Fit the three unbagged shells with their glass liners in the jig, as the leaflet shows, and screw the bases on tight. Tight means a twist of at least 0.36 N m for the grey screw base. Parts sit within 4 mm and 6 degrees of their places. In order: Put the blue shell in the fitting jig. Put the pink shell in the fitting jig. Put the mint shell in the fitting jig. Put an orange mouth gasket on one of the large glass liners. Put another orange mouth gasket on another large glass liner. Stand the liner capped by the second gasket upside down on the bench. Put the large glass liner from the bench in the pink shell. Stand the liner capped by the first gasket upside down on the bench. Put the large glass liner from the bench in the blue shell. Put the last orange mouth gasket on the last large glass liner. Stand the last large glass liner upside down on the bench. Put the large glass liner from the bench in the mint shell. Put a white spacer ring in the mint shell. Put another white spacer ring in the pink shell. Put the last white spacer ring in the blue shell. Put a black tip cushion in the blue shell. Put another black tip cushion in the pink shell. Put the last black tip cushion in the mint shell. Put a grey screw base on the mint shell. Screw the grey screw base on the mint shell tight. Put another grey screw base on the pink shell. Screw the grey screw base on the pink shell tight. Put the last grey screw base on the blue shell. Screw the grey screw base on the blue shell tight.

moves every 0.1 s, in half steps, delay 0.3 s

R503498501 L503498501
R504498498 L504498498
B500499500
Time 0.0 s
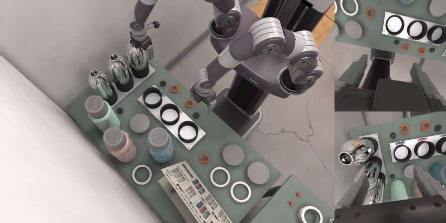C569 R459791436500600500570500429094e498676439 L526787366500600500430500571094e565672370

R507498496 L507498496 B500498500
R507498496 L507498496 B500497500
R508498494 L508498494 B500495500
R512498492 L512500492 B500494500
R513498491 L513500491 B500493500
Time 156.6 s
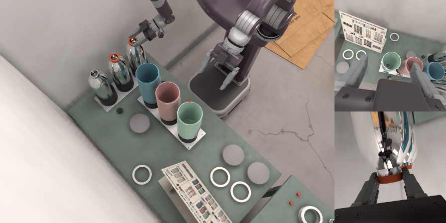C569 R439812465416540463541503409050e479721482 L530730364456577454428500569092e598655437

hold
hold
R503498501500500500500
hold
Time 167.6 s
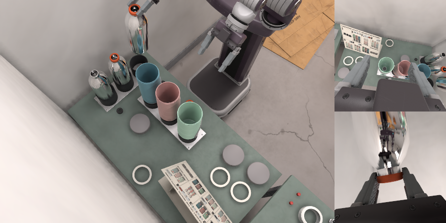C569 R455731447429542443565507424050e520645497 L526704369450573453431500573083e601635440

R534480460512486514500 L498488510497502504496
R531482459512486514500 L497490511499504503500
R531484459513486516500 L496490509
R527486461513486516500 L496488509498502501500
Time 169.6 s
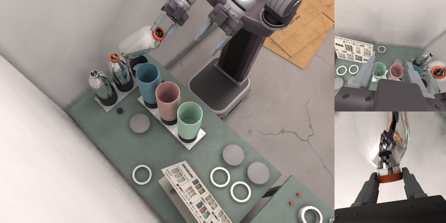C569 R481725411435533432568565467050e529646483 L520695377440566455439499579062e607635445

R519502479508492521500 L497490511499502503496
R518504482508492521500 L497490511499504503500
R516504483508492521500 L497490511499504503500
R514504484509492522500 L497488511497502504500
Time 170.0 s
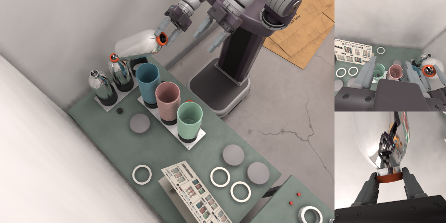C569 R484726406436529429562575475050e530648477 L519693379438565455440499580058e608635445

R514506484507492523500 L496488513496502502496
R514508484506494521500 L495490512498504501500
R514508484506494521500 L497490511499504503500
R513510486507494523500 L497488511
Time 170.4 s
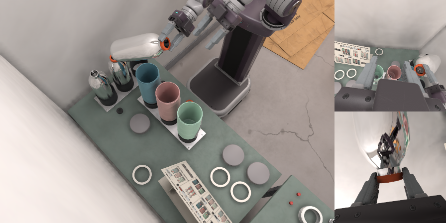C569 R487728401436525427552584483050e530651472 L518691380436563455442499581054e609635446

R512512489506492526500 L495488512497502504496
R512512487506494524500 L495488512
R511514486506494524500 L496488513498504501500
R510516488506494526500 L496488513498504501500
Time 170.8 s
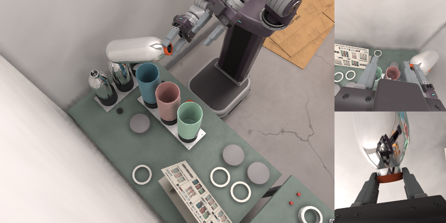C569 R490731397436519425540591489050e531656466 L517689382435562456444499583050e609635447

R511516490505494527500 L495490512499502503496
R511518490505494527500 L495490512499502503500
R511518490504494525500 L497490511497504504500
R508518494504494525500 L497490511
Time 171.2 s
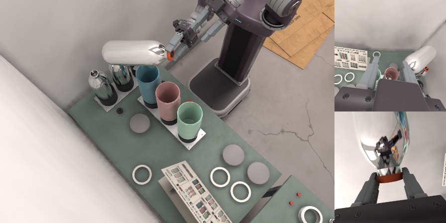C569 R492734394438512422525597495050e531662459 L516687384433560456445500584046e610635447

R505518497504496525500 L498490510498502501500
R504512498504498521500 L497490508498502501500
R502506499502498513500 L499492507499502503503
hold
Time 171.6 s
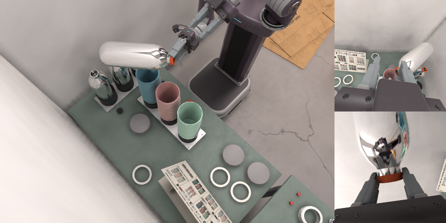C569 R494739391440504420508600498050e531670453 L514685385431558457447500585042e611636447

R502496504501500506500 L503498505500500500500
L500498504500500500495
hold
L502498504
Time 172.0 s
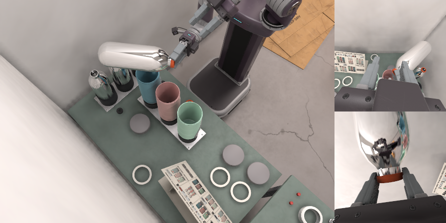C569 R494742391441500419501600500050e530674450 L514684386430557457448500585045e612636448

hold
R502496504
hold
hold
hold
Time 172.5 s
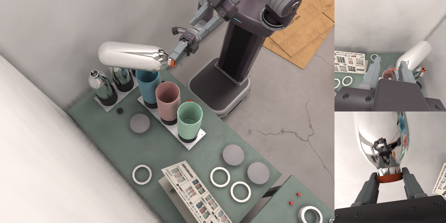C569 R494742391441501419501600500050e530674450 L514684386430557458448500585040e612636448

hold
hold
R500494504 L500496504
hold
L501498506
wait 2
R503498501500498509500
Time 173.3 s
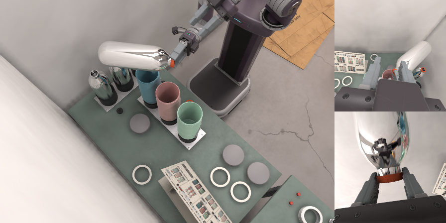C569 R494741391441501419501600500050e530674451 L514684386430557458448500585040e612636447

R504502498500498513500
R504508495500498518500
R508512494502496521500
R512512492503494523500
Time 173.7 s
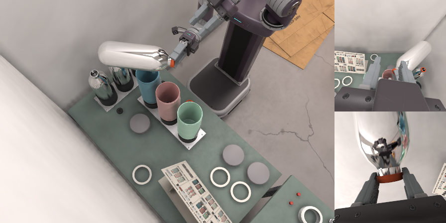C569 R494742391442500419500600500050e530674450 L514684387430557458448500585040e612636447

R509512491503494523500
R509514491503496523500
R508514494503496523500
R510514493503496523500
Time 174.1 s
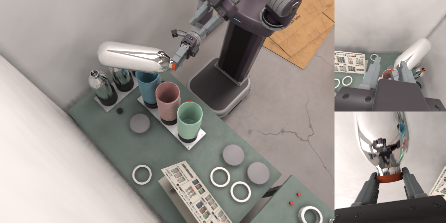C569 R495745389444494417487599501050e529680447 L514684387430557458448500585040e612636447

R509512491501496524500
R509512491500496522500
R509514491502494521500
R508512494503496523500
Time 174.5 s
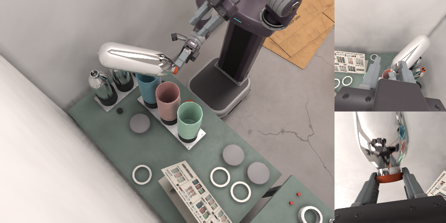C569 R497748386449488415473596502050e528688444 L514684387430557457448500585040e612636448

R506512495501496524500
R506510495500496522500
R506510495502496521500
R506508495502496521500
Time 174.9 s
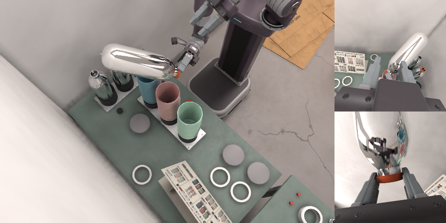C569 R498752384454481413459591502050e527695442 L514684387430557458448500585040e612636448

R506510495500496522500
R504508495500496522500
R503508496502496521500
R504506498500496522500
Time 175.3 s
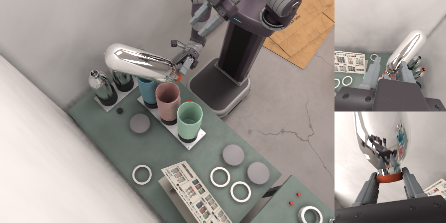C569 R500755382460476411446584502050e524701440 L514684387430557458448500585040e612636448

R504506500500498522500
R504506500502498521500
R504504498501496520500
R502506499499496521500
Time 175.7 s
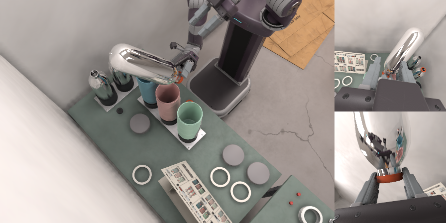C569 R500757380467471410435576500050e522706440 L514684387430557458448500585040e612636448

R503506501499496521500
R503506501499496521500
R503504501499496521500
R503504501499498521500
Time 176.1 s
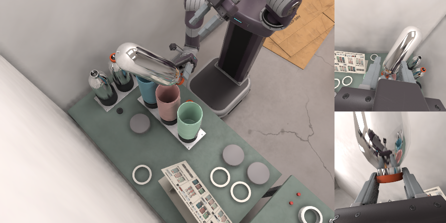C569 R501760379473468409425566499050e519710440 L514684387430557458448500585040e612636448

R503504501499498521500
R503506501499496521500e488520513
R502504499498496521500 Le497500499
R502502499498498521500e493518517
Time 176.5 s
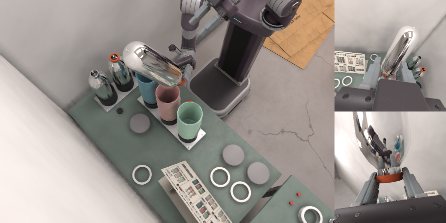C569 R501761379481465408416554497050e515714441 L514684387430557458448500585040e612636448

R501502502499498521500
R504502503499498521500e494516519
R503500501497498520500 Le497494499
R503500501497498520500e496520518
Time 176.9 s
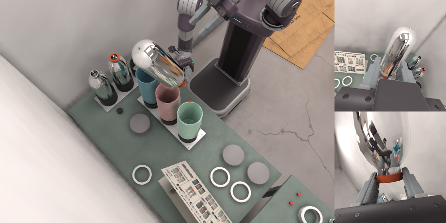C569 R502763378488462408409541494050e513718444 L514684387430557458448500585040e612636448

R503502501498498521500
R504504503499498521500e496518518
R501500502498498521500
R504500503498498521500
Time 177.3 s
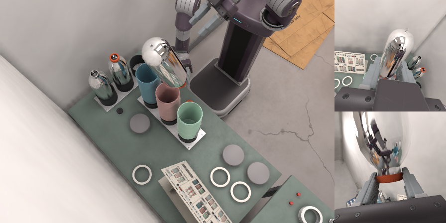C569 R502764378495460409405529493050e511722447 L514684387430557458448500585040e612636448

R504500503497498520500
R503500501497498520500e496516513
R503500501497498520500 Le496492497
R503496501498498514500
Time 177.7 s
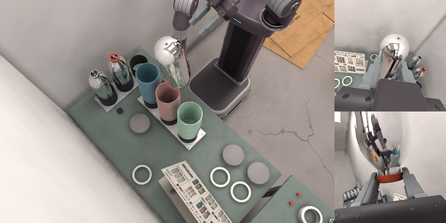C569 R503766378504458409401511491050e509725450 L514684387430557458448500585040e612636448

R501496502499498507500e502508513
R502498504499500503500
hold
hold
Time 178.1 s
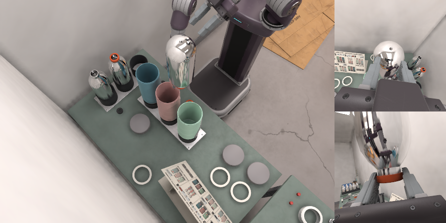C569 R503766378511458410401498489050e508727452 L514684387430557458448500585040e612635448

R501496502499500498500
R501496502498500496500
R501496502
hold
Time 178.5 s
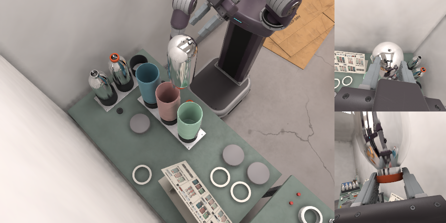C569 R503766378511458410401497489050e509728454 L514684387430557458448500585040e612636448

hold
L498498501500500500503
R499496503498500501500 L493500499500500500495
L487502496
